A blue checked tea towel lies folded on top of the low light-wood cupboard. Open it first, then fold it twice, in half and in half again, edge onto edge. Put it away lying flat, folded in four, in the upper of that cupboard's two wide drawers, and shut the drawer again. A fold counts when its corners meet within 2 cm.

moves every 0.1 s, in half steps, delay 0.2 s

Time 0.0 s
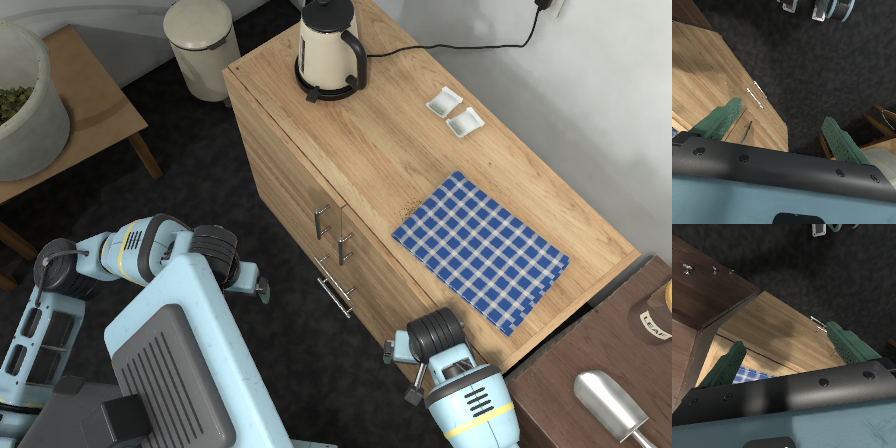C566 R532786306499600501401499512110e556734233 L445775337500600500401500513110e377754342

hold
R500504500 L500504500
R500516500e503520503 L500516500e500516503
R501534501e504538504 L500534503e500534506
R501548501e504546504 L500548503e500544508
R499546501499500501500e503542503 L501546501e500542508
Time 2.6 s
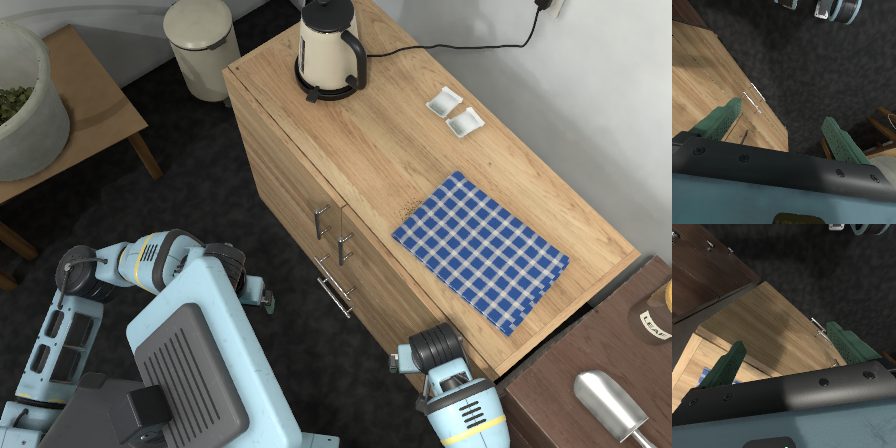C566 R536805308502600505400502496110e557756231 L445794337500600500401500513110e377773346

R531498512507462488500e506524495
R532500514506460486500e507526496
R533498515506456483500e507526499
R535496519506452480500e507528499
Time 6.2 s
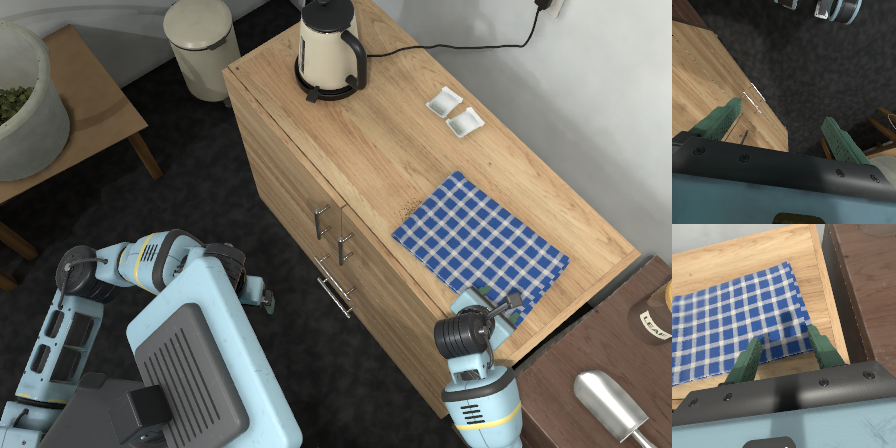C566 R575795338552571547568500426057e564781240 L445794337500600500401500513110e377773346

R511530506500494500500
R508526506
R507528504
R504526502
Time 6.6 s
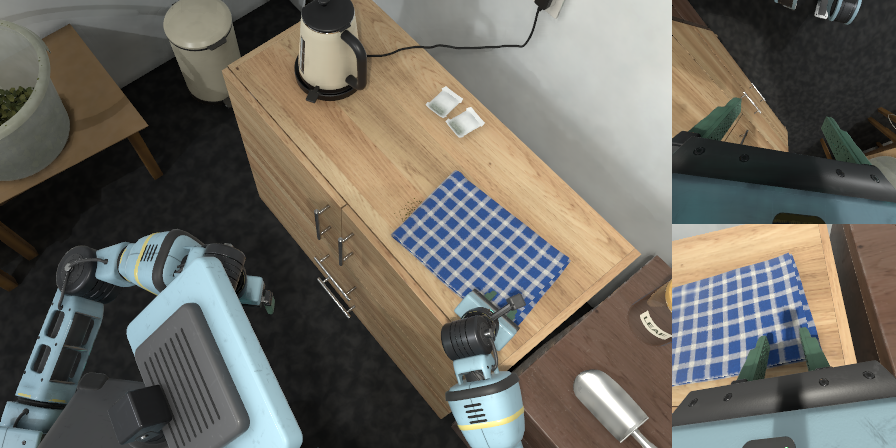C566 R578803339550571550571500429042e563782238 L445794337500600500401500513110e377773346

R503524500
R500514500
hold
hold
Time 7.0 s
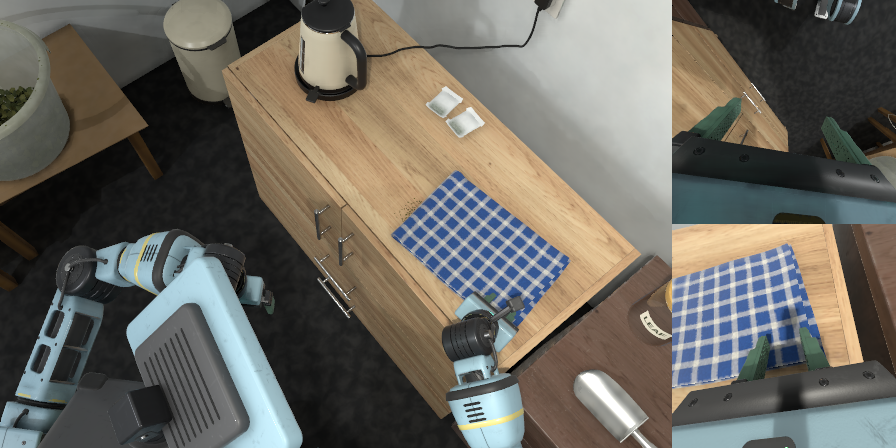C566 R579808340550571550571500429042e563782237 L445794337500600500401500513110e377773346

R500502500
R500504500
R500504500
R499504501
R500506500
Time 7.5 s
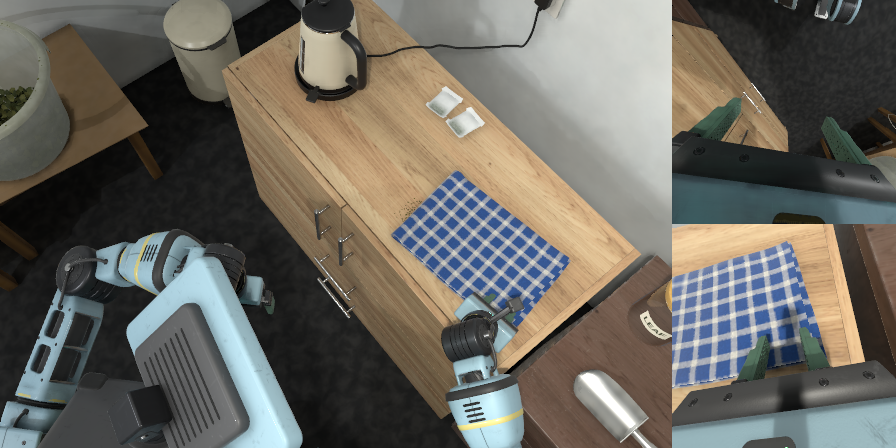C566 R579809340550571550571500429042e563782237 L445794337500600500401500513110e377773346

R500506500
R500506500
R500506500
R500506500500500500495
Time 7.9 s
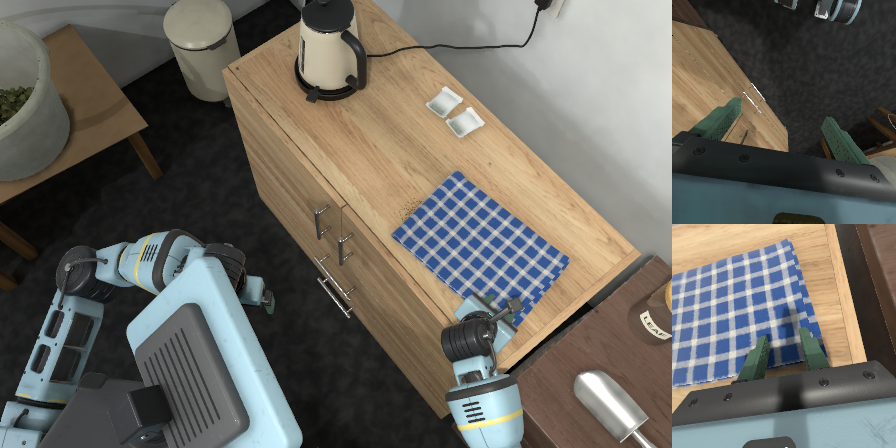C566 R579810340550571550571500429042e563782237 L445794337500600500401500513110e377773346

R500506500
R500504500
R501504501
R500506500500500500494
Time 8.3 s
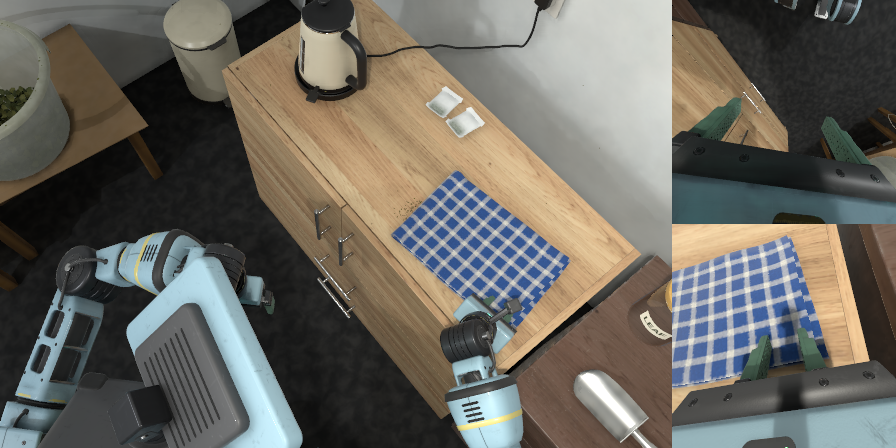C566 R579812340550571550571500429037e563782236 L445794337500600500401500513110e377773346

R500506500
R499506499
hold
R500506500500500500495
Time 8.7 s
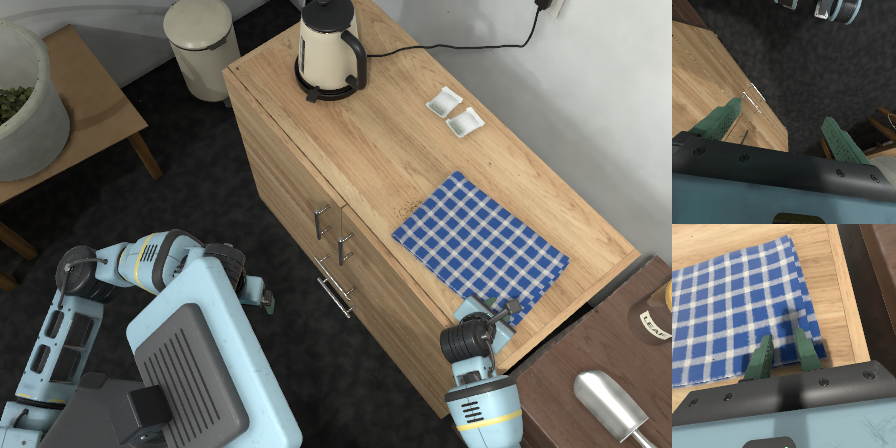C566 R579812340550571550571500429031e563782236 L445794337500600500401500513110e377773346

hold
R500506500499500501495
hold
R500508500499500501494
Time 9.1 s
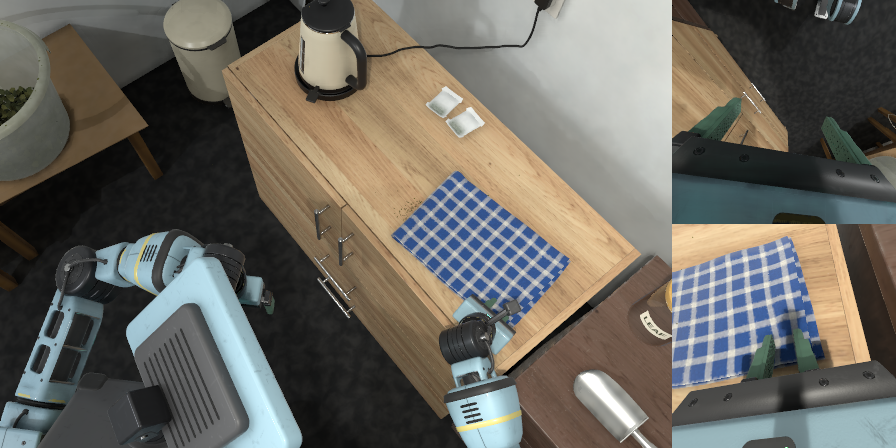C566 R579812340550570550571500429026e563782236 L445794337500600500401500513110e377773346

R500506500
R501506501499500501495
R501506501
R500506500499500501494
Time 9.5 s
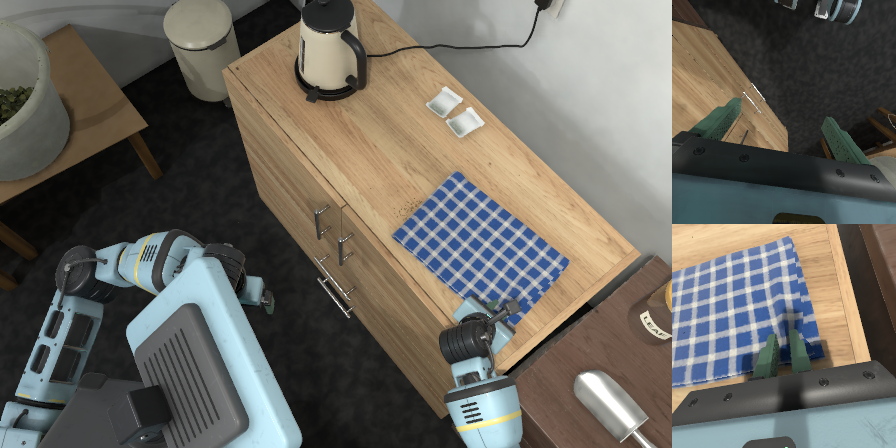C566 R579812340550570550571500429016e563782236 L445794337500600500401500513110e377773346

R500506500499500501494
hold
hold
hold
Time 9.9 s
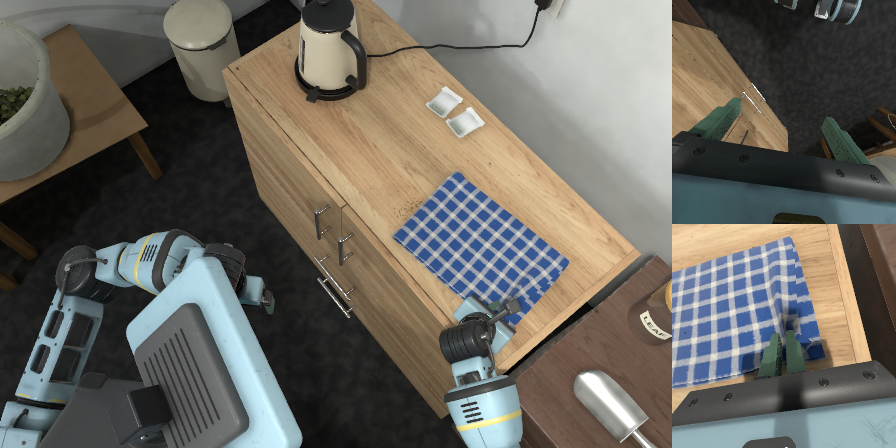C566 R579812340550571550571500429007e563782236 L445794337500600500401500513110e377773346

hold
hold
hold
hold
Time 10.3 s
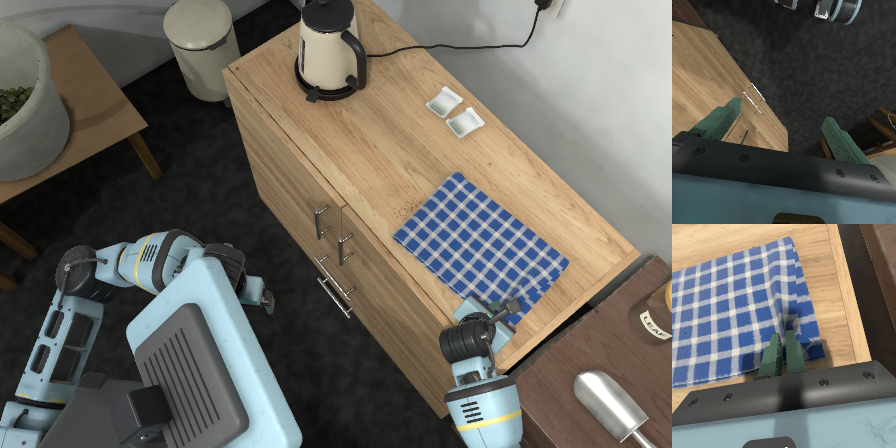C566 R579812340550571550571500429007e563782236 L445794337500600500401500513110e377773346

hold
hold
hold
hold
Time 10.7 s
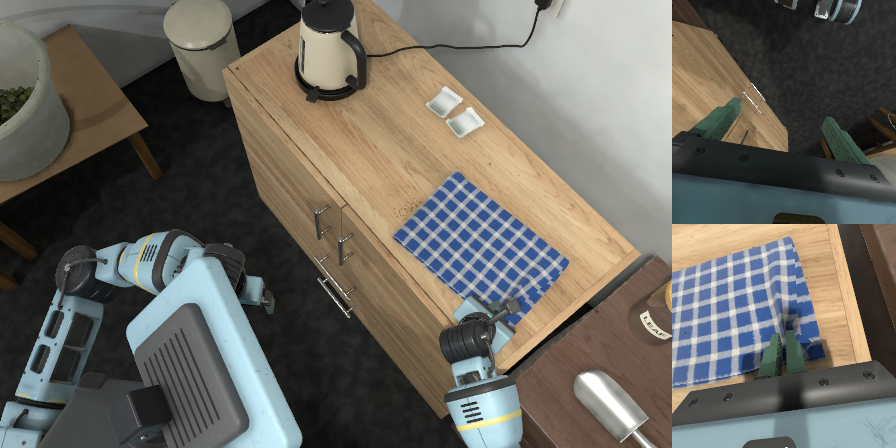C566 R579812340550571550571500429007e563782236 L445794337500600500401500513110e377773346

hold
hold
hold
hold
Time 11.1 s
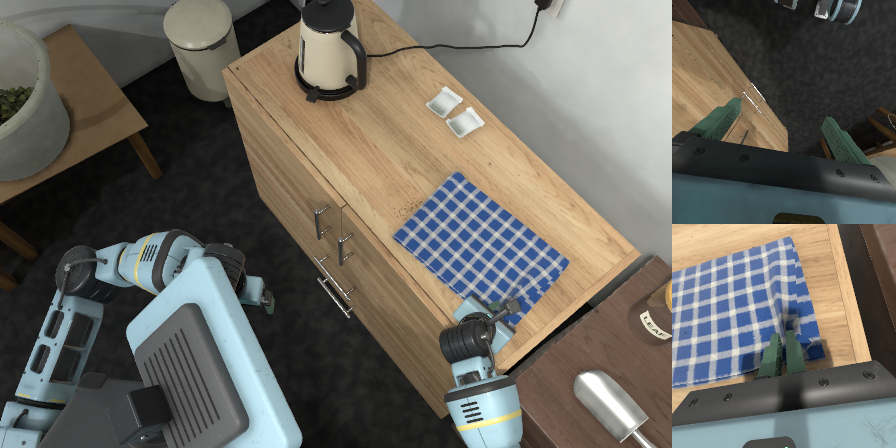C566 R579812340550571550571500429007e563782236 L445794337500600500401500513110e377773346

hold
hold
hold
hold
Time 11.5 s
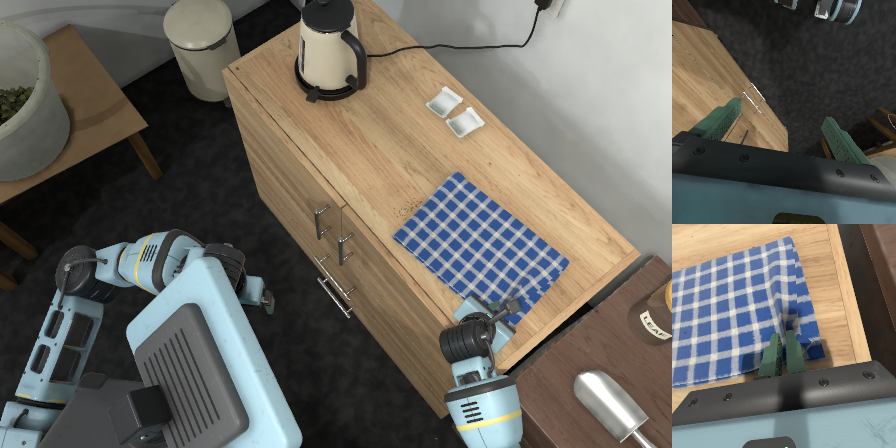C566 R579812340550571550571500429007e563782236 L445794337500600500401500513110e377773346

hold
hold
hold
hold
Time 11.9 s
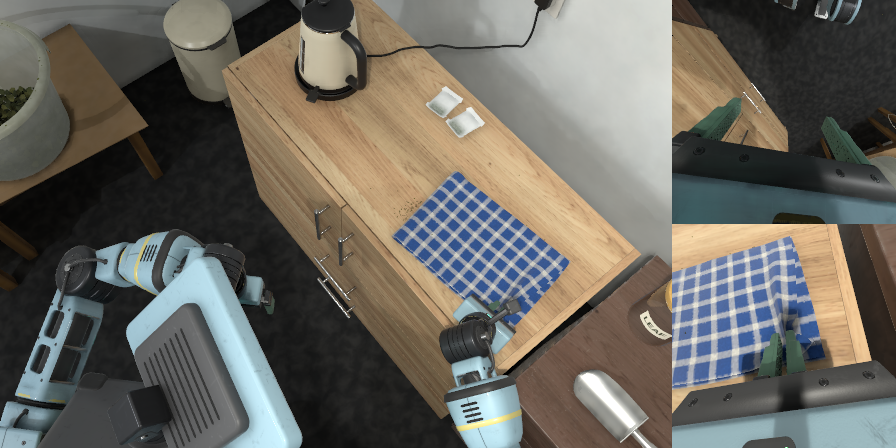C566 R579812340550571550571500429007e563782236 L445794337500600500401500513110e377773346

hold
hold
hold
hold
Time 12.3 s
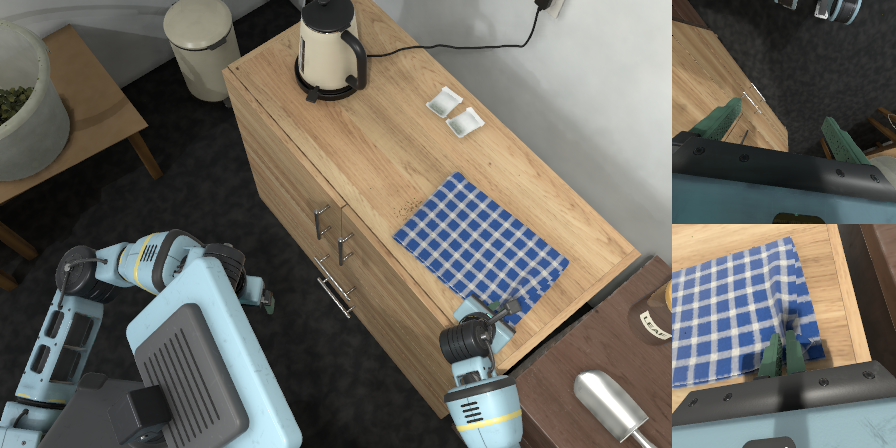C566 R579812340550571550571500429007e563782236 L445794337500600500401500513110e377773346

hold
hold
hold
hold
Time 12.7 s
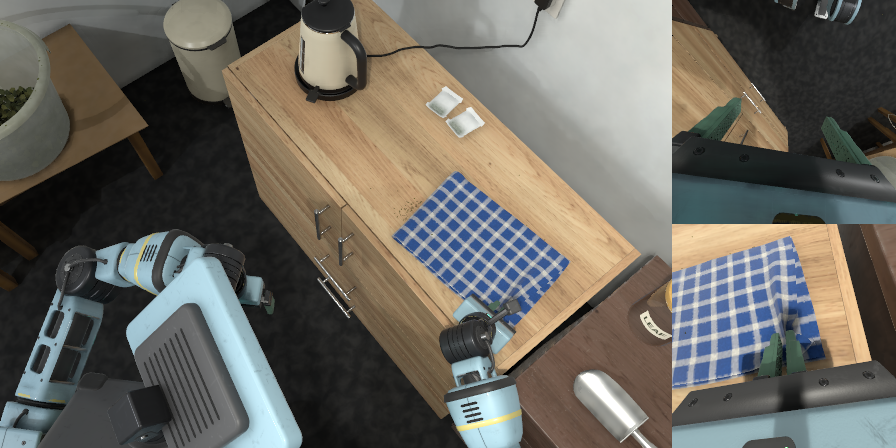C566 R579812340550571550571500429007e563782236 L445794337500600500401500513110e377773346

R499486501
R497472506
R495460510501500499500
R490456512
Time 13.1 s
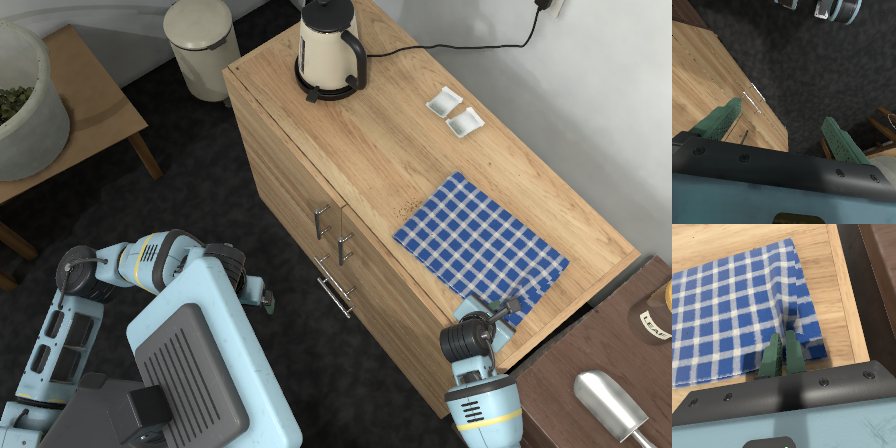C566 R579810340550571550571500429007e563782237 L445794337500600500401500513110e377773346

R487450518501500499500
R484446524503500497500
R487456521503500497500
R491470514
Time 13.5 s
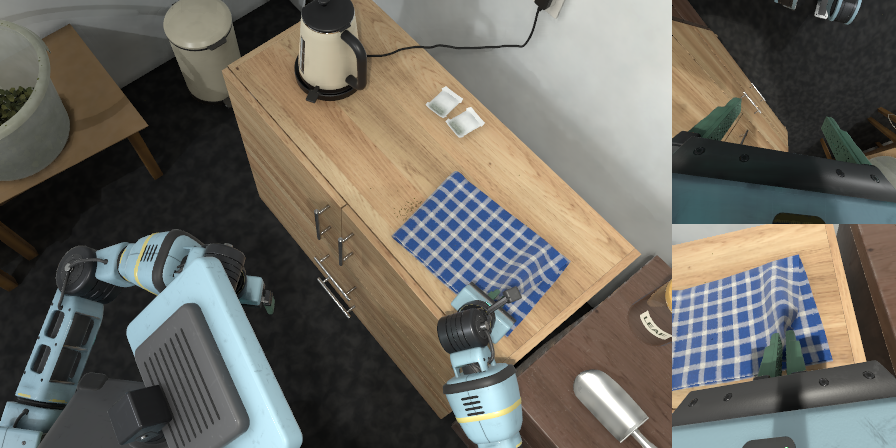C566 R577802343550570551571500429007e564782241 L445794337500600500401500513110e377773346

R497486506501500499500
R499496501
hold
hold
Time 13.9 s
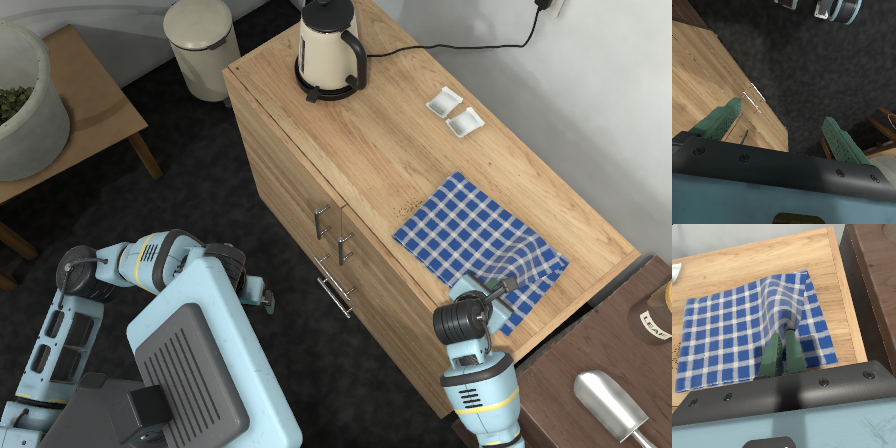C566 R575794346551569552571500430007e564783247 L445794337500600500401500513110e377773346

hold
hold
hold
hold
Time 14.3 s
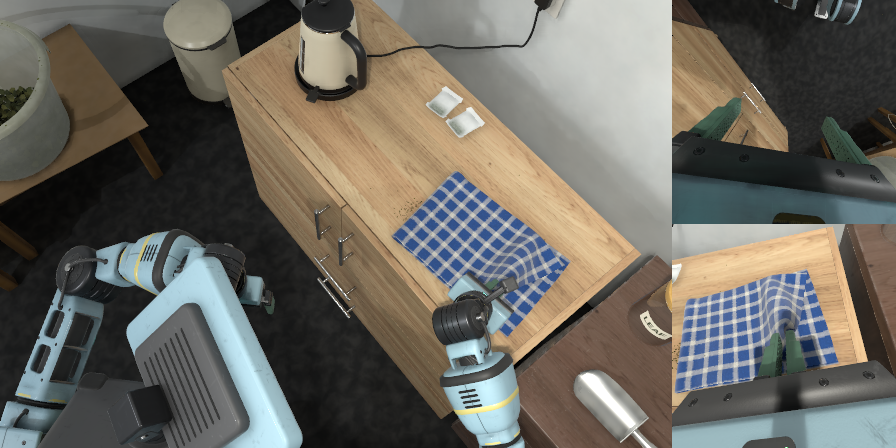C566 R575794346551568552571500429007e564783247 L445794337500600500401500513110e377773346

hold
hold
hold
hold
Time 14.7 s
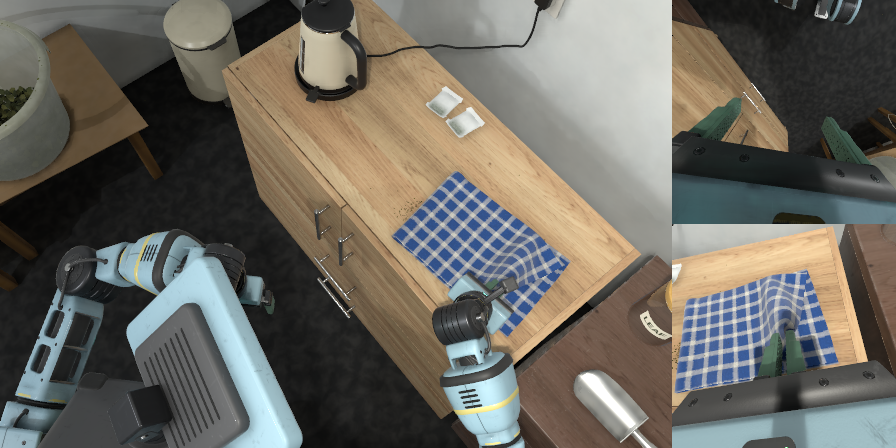C566 R575794346551568552571500430007e564783247 L445794337500600500401500513110e377773346

hold
hold
hold
hold
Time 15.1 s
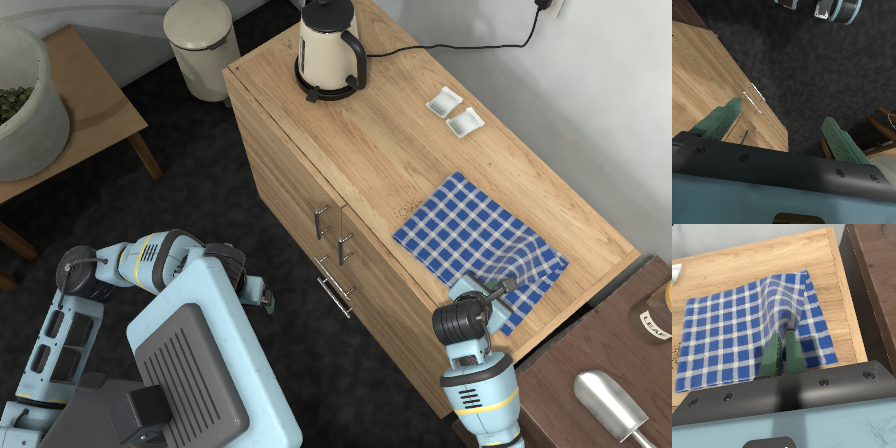C566 R575794346551568552571500430007e564783246 L445794337500600500401500513110e377773346

hold
hold
hold
hold
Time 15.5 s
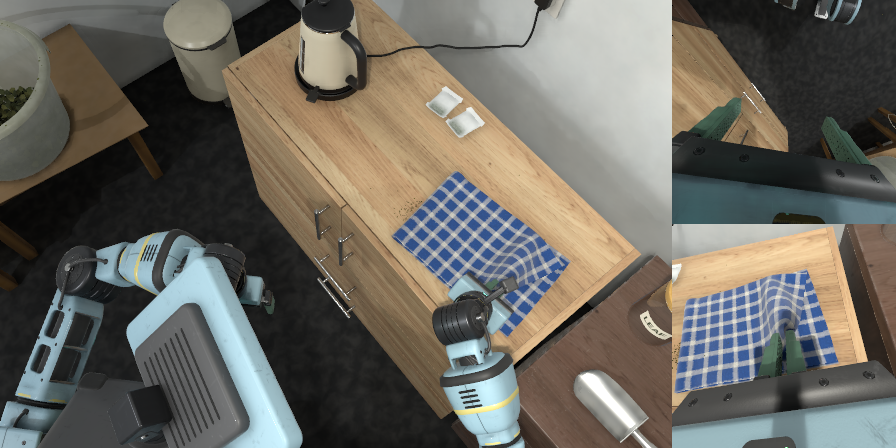C566 R575794346551568552571500429007e564783246 L445794337500600500401500513110e377773346

hold
hold
hold
hold
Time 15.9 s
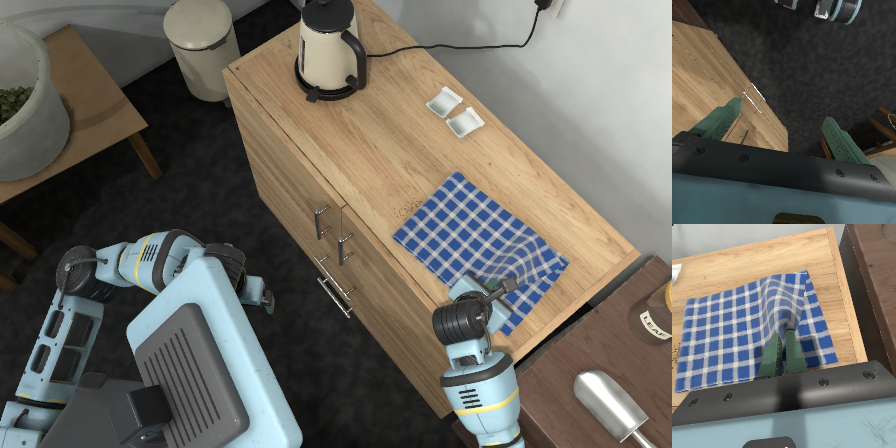C566 R575794346551568552571500429007e564783246 L445794337500600500401500513110e377773346

hold
hold
hold
hold
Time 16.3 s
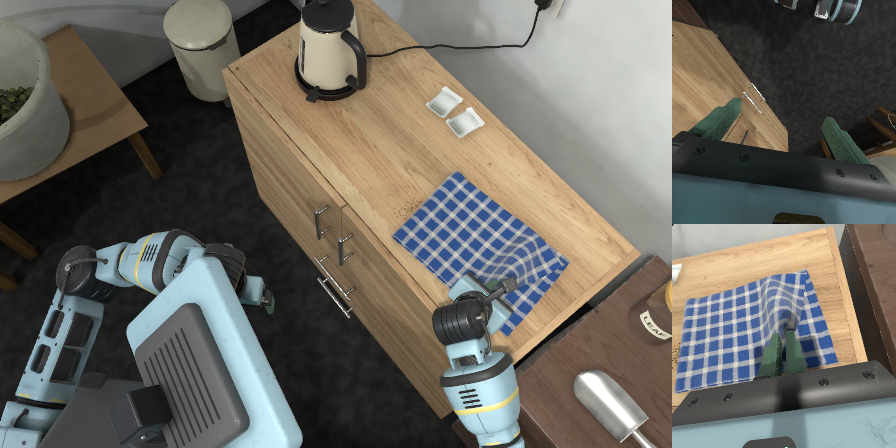C566 R575794346551568552571500429007e564783246 L445794337500600500401500513110e377773346

hold
hold
hold
hold
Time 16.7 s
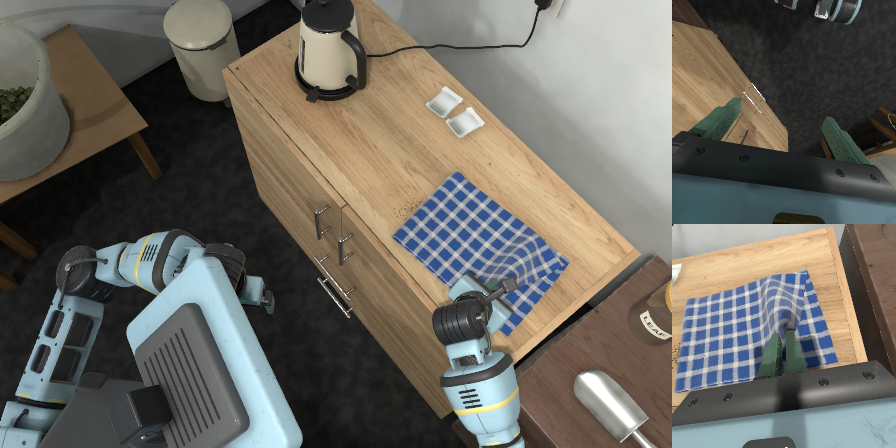C566 R575794346551568552571500430007e564783246 L445794337500600500401500513110e377773346

hold
R499502520
R499506540499500501500
R500514558
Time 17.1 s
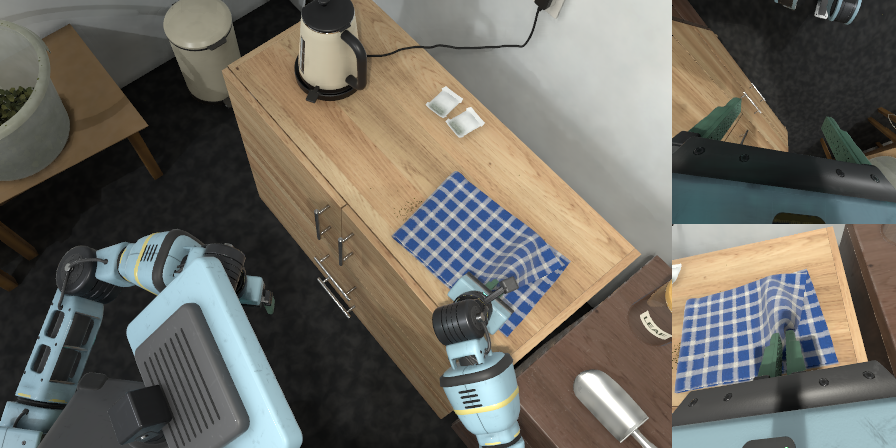C566 R575794346552568552571500429007e564783246 L445794337500600500401500513110e377773346

R501518565499500501500
R500524558
R500530550
R500536541499500501500
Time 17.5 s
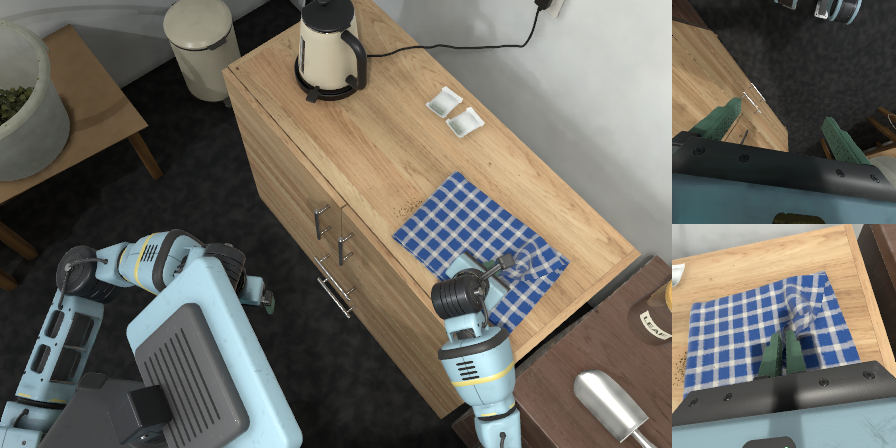C566 R574797357551570551571500430007e564785258 L445794337500600500401500513110e377773346

R500540535e495504527
R502534528
R501520518
R498512510
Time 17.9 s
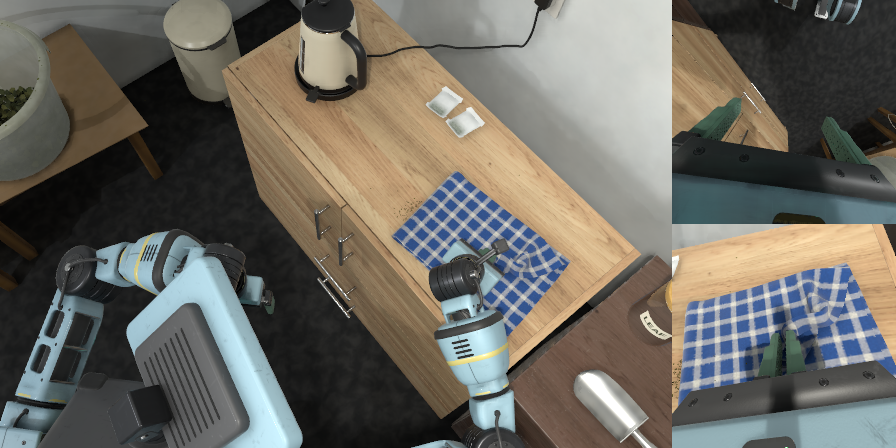C566 R574805367550571550571500430007e563787266 L445794337500600500401500513110e377773346

R500504503
hold
hold
hold
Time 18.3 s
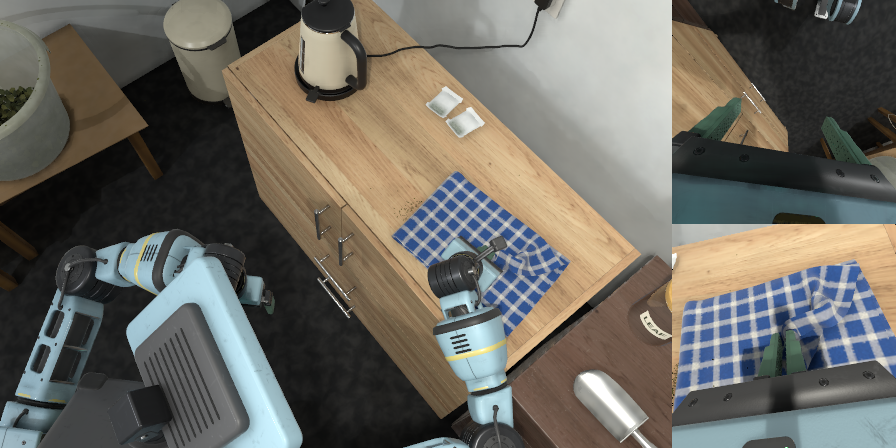C566 R575808370550571550571500430007e562787268 L445794337500600500401500513110e377773346

R500498500500500500510
R500496500499500501529
R500494500
R499490496500498500515
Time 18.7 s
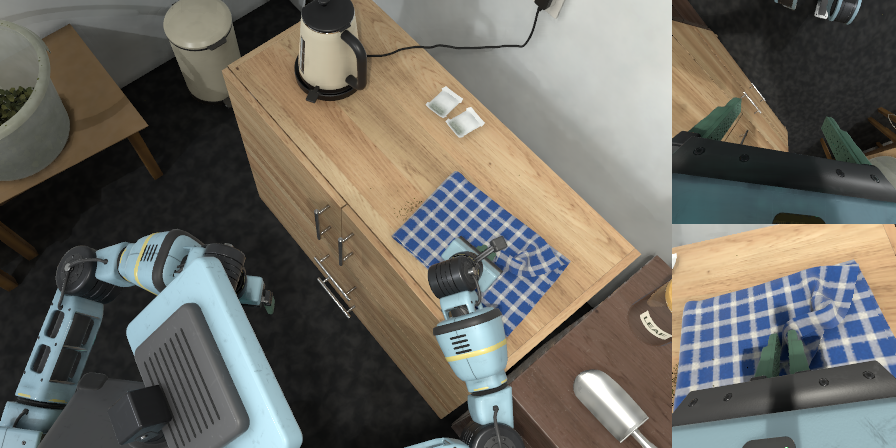C566 R575807370550571550571500430019e562787268 L445794337500600500401500513110e377773346

R498474489
R499458479
R501460458
R506474437
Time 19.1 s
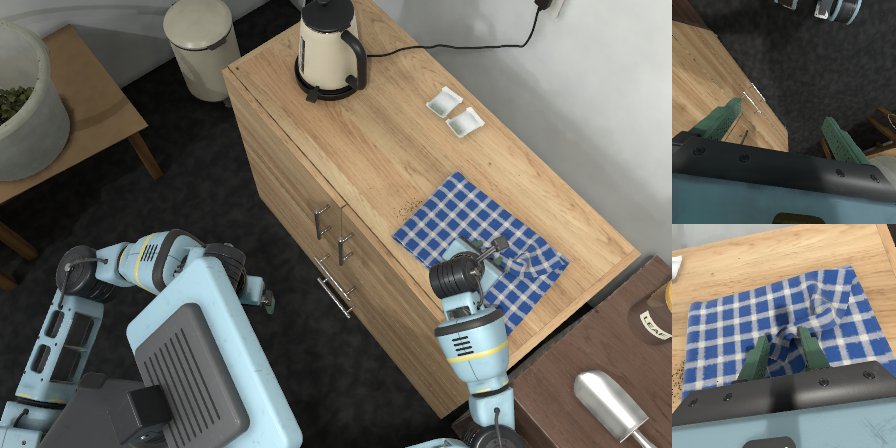C566 R574803368549571551572500430042e562787267 L445794337500600500401500513110e377773346

R511492421
R514506416
R514510421
R512510431
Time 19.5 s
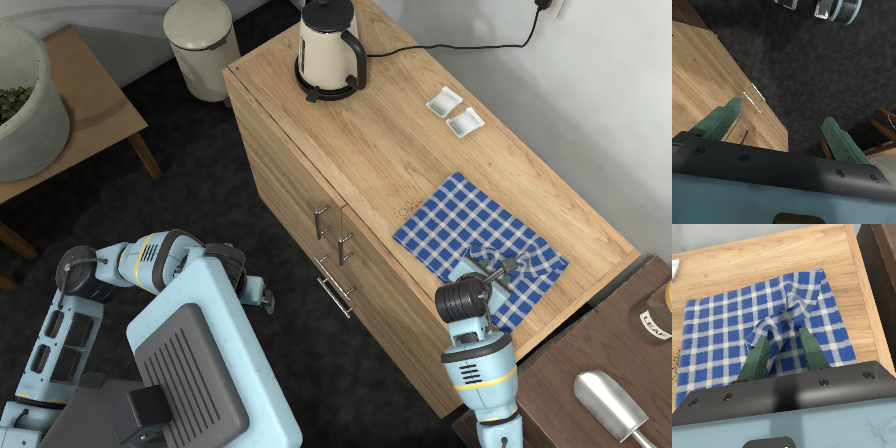C566 R576799356550571551572500430042e564784256 L445794337500600500401500513110e377773346

R507508452
R505506470
hold
hold
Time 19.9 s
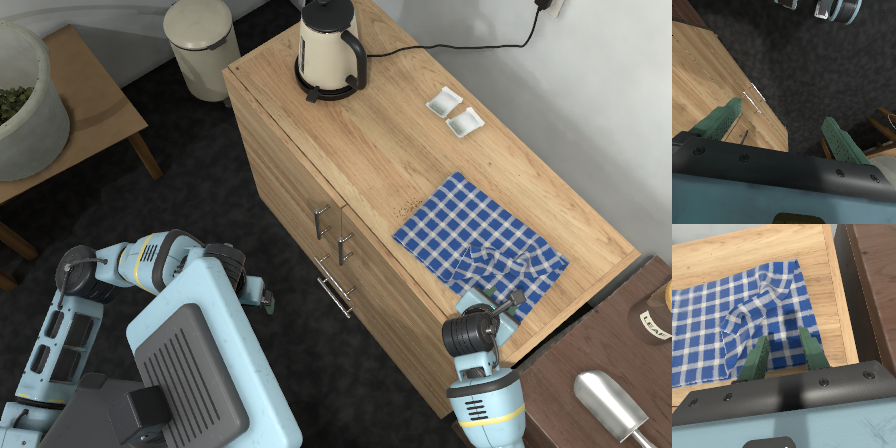C566 R578801341549571551572500430042e563781239 L445794337500600500401500513110e377773346

R500500500
hold
R500502500
R501516501500502500500
R501532504
R501534504
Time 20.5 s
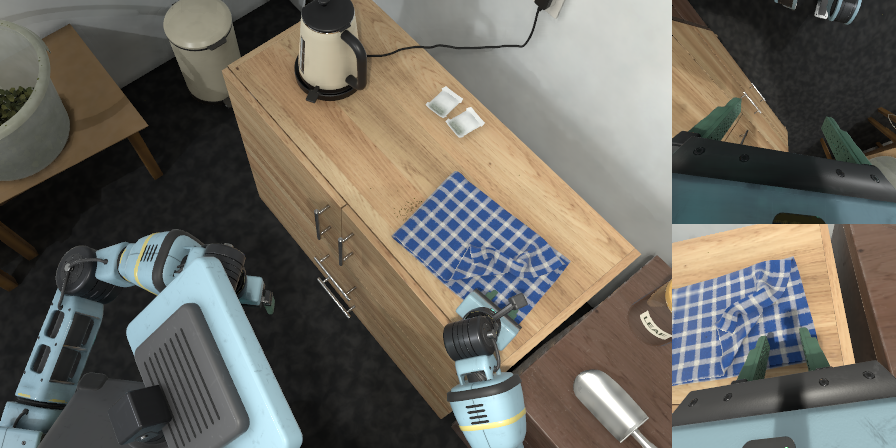C566 R578801339549571551572500430042e563781237 L445794337500600500401500513110e377773346

R501530501
R500526500
R500522500
R500512500
